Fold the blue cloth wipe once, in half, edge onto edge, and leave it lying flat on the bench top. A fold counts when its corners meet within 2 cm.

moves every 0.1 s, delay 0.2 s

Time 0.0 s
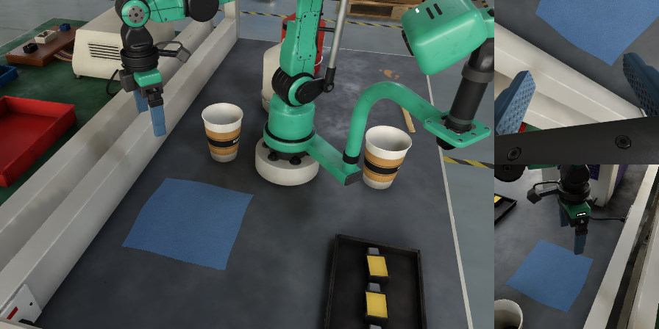C539 R458596397500600500550500414076

hold
R501502500500501500500
R504511497500507500500
R508521494500513500500
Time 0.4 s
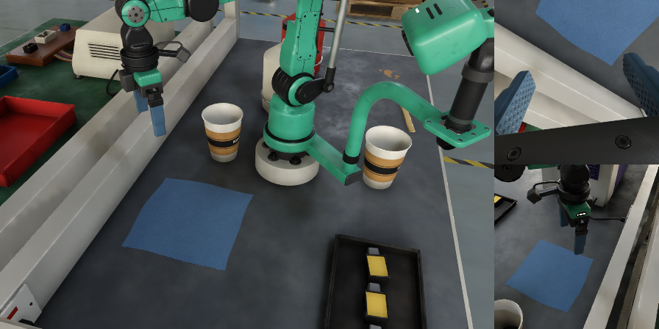C539 R459596397500600500550500413076

R512531492500519500500
R514538490500524500500
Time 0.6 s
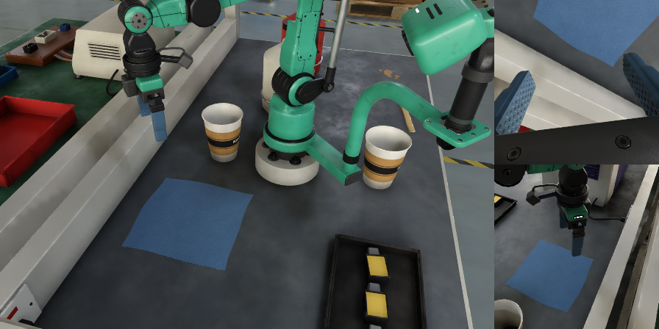C539 R460601396500600500542500409076

R515541490500526500500
R515541490500526500500
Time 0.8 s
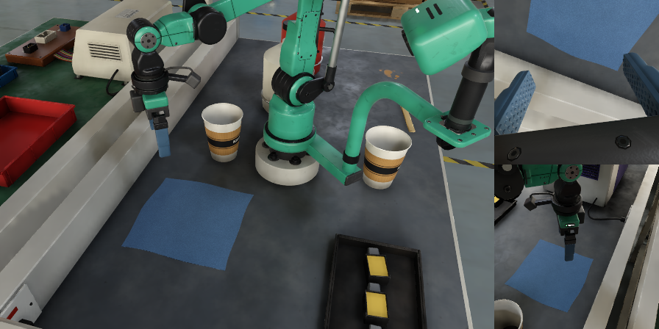C539 R464611393500600500521501402076

R515542489499527499500
R515540490499526499500
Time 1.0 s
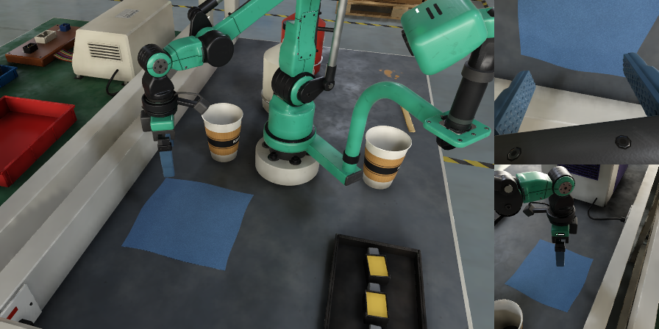C539 R466618392500600501506501400076

R513533492500522500500
R509523494500516500500
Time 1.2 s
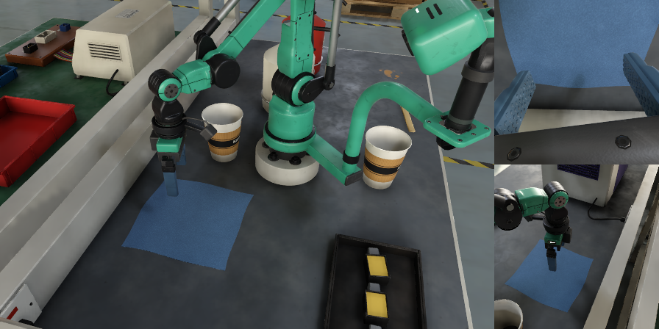C539 R470627390500600500487500401076

R505512497500508500500
hold
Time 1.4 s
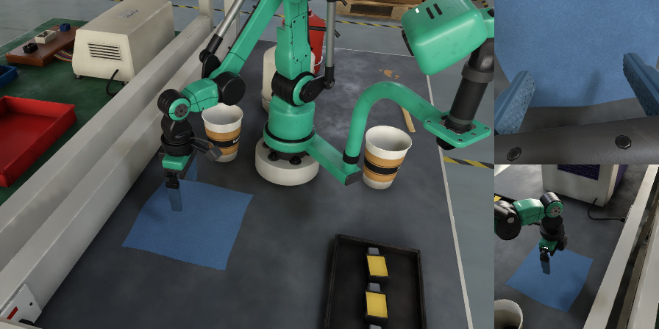C539 R472633388500600500473500404076

hold
hold
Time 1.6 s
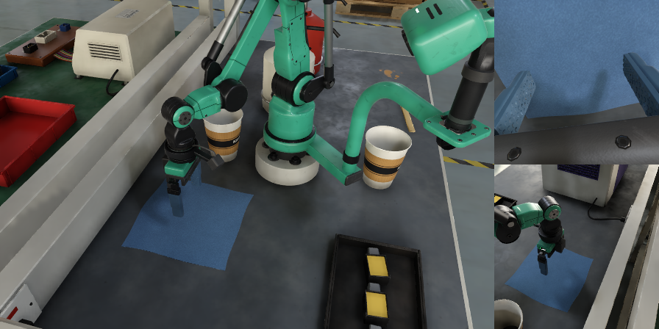C539 R472633388500600500472500404076

hold
R499513500
R499526500500500499500
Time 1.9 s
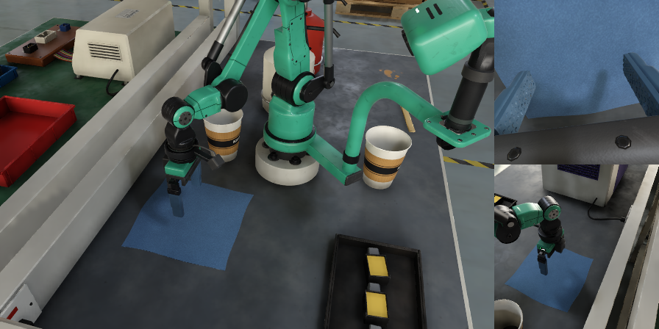C539 R472633388500600500472500404076

R500526500
R501521500
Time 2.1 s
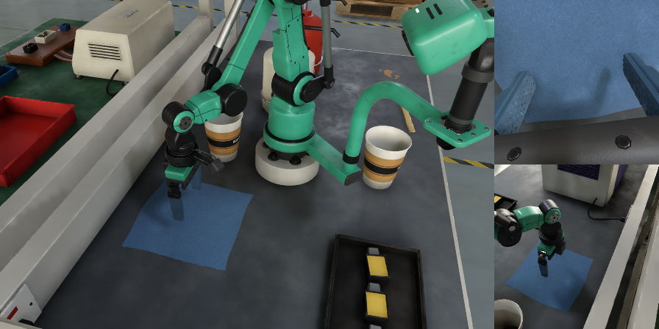C539 R472639388500600500472500404076

R500514500
R500509500
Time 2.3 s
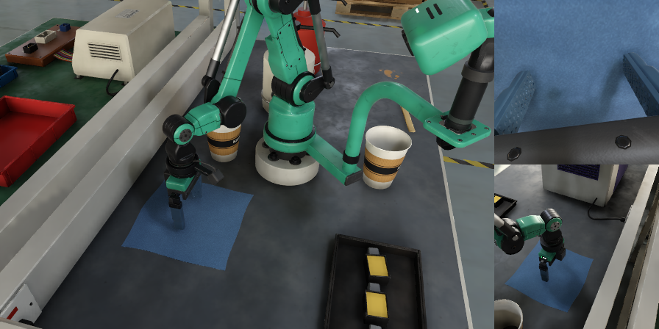C539 R472643388501600500472500404076

R500505500
hold
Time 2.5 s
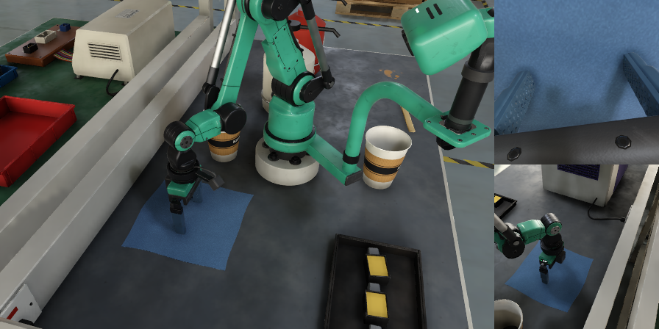C539 R472646388501600500472500404076

R500502500
R500500500
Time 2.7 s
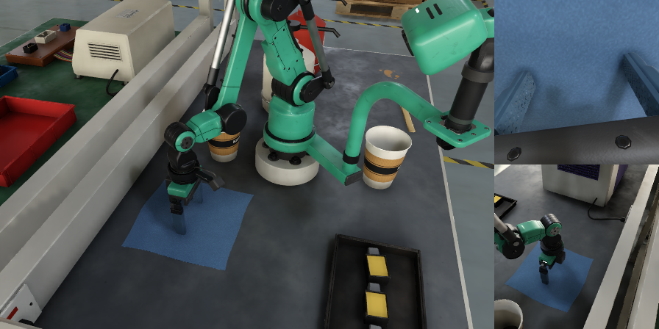C539 R472645388501600500472500404076

hold
hold
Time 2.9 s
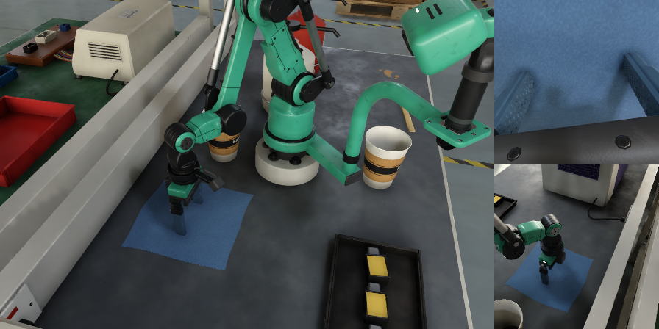C539 R472645388501600500472500404076

hold
R500501500
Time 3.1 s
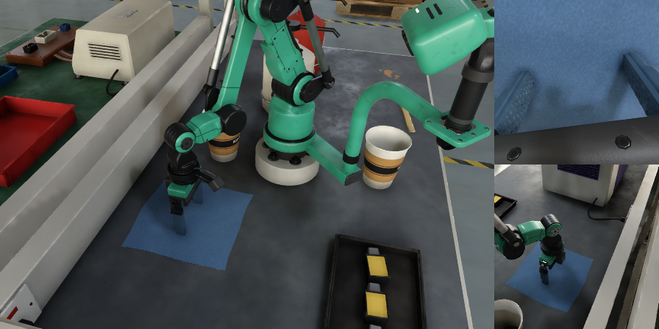C539 R472646388501600500472500404076

R500502500500500501495
hold
hold
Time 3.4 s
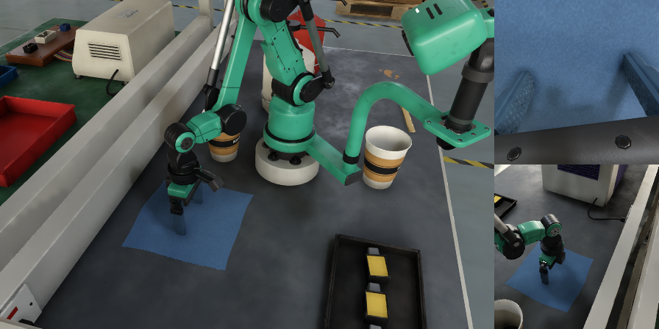C539 R472645388500600500472500404076

hold
R500501500
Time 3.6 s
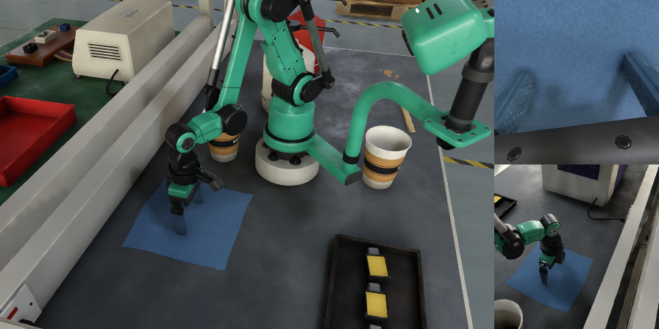C539 R472645388500600500472500404076

R500501500500500500495
hold
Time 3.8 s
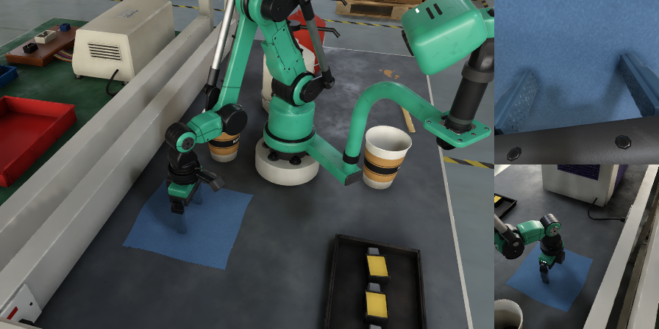C539 R472645388500600500472500404071

R500501500500500500495
R500500500
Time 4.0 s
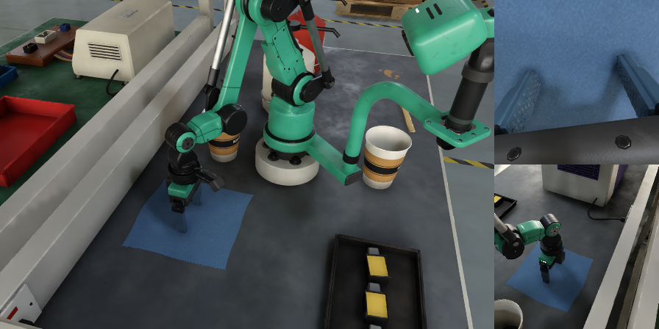C539 R472645388500600500472500404061

R500500500500500500495
hold
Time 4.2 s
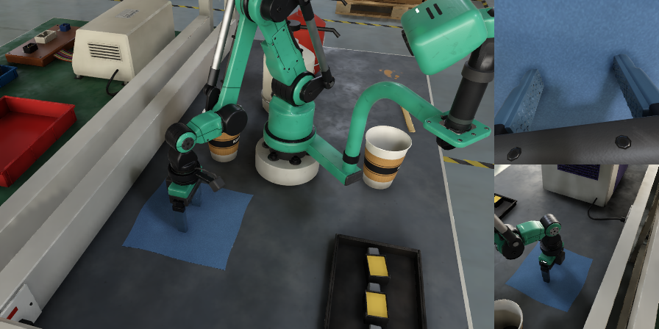C539 R472645388500600500472500404056

R500500500500500500495
hold
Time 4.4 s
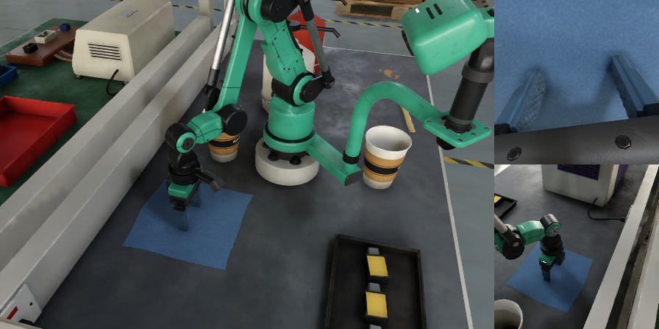C539 R472645388500600500472500404056

R500500500500500500495
hold
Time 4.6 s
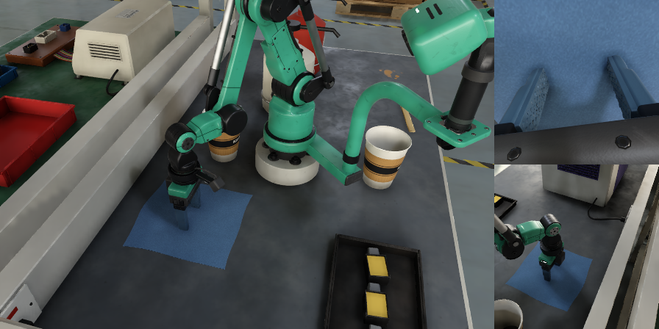C539 R472646388500600500472500404051

R500500500500500500495
hold
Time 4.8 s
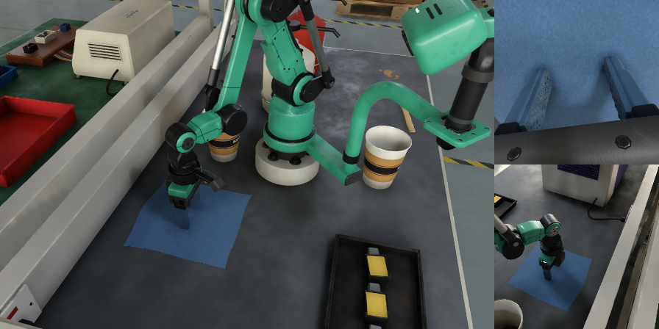C539 R472645388500600500472500404046

R500500500500500500495
hold
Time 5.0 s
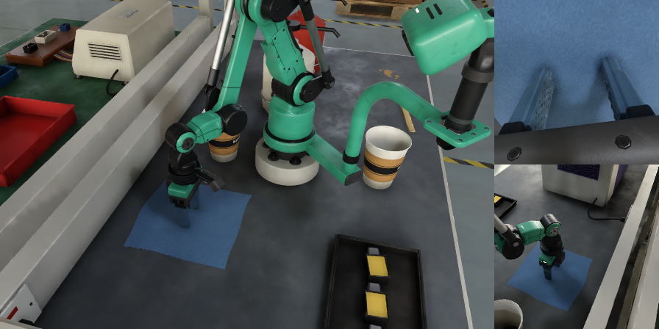C539 R472645388500600500472500404041

R500500500500500500495
hold
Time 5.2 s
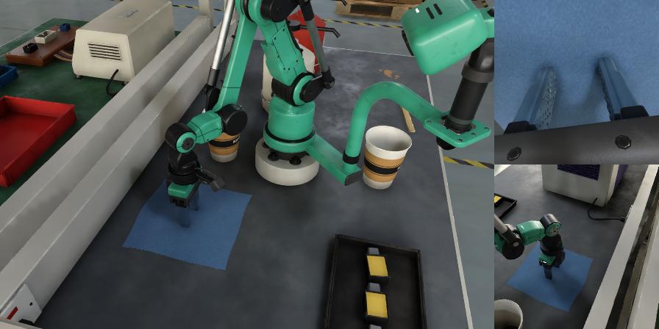C539 R472645388500600500472500404036

R500500500500500500495
hold
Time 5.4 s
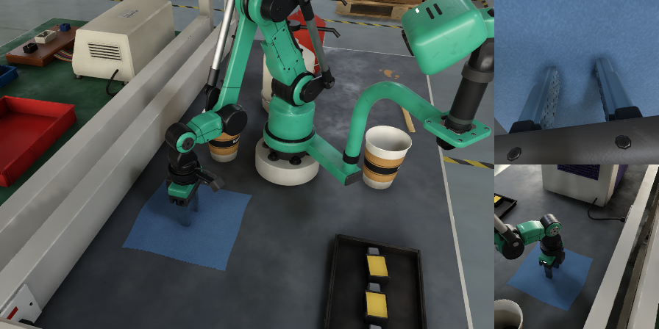C539 R472645388500600500472500404031

R500500500500500500495
hold
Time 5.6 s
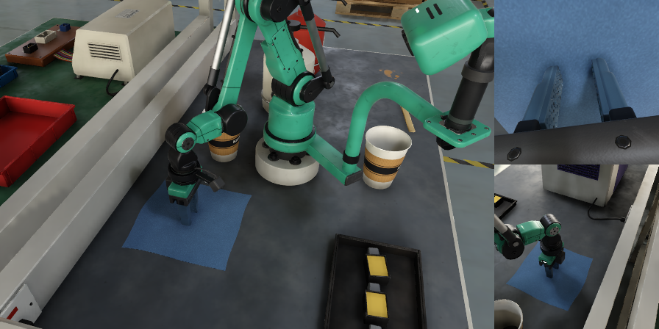C539 R472645388500600500472500404026

R500500500500500500495
hold
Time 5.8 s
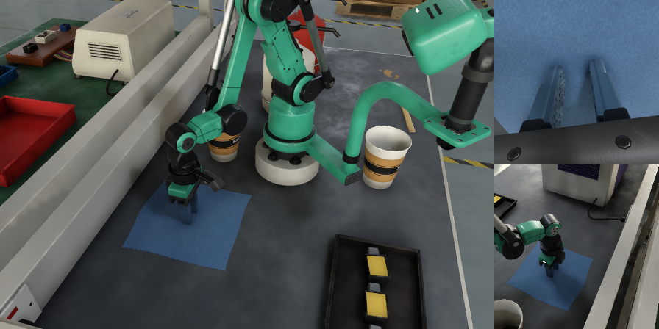C539 R472645388500600500472500404021

R500500500500500500495
hold
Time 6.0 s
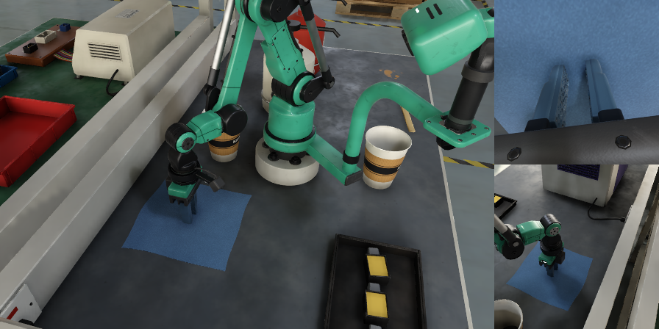C539 R472645388500600500472500404016

R500500500500500500497
hold
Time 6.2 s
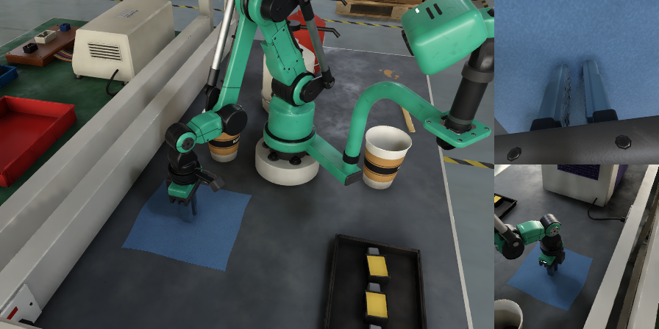C539 R472645388500600500472500404011

R500500500500500500497
hold
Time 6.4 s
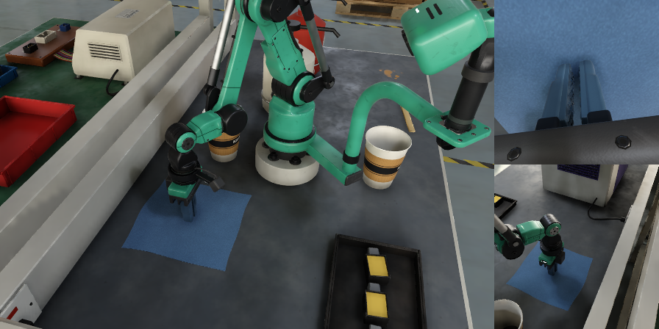C539 R472645388500600500472500404006

hold
hold
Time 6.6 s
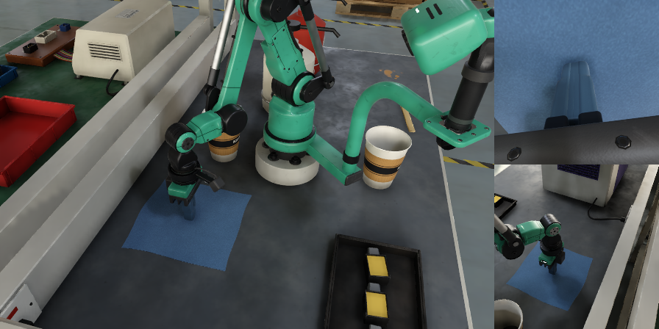C539 R472645388500600500472500404000

hold
hold
hold
